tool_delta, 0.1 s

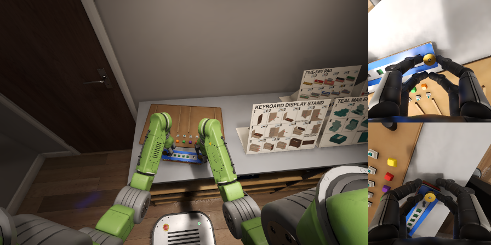R 103 715 329, 0 100 0, 39 0 -92, 26, tips 18 -22 146, 18 20 146, -18 22 147, -18 -22 146. L -99 716 361, 0 100 0, -89 0 45, 22, tips 20 18 147, 18 -20 147, -18 -10 145, -18 5 142. Base. Head -6 52. Camera 768, 0 79 61, 100 0 0

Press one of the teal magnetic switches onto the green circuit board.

R500500500500500500505t500498500i500503501m500502500r500498500 L500500500500499501509t499505500i500496500m500488501r500514503 E500500
